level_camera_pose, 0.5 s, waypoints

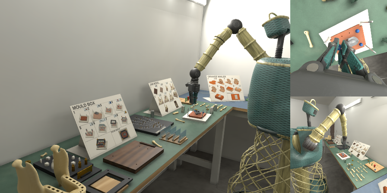R 412 484 2000, 1 100 0, 92 -1 39, 10. Base. Camera 1487, 1 22 97, 100 -4 0
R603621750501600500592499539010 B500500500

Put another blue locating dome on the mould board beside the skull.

R602635746501600500592499539000
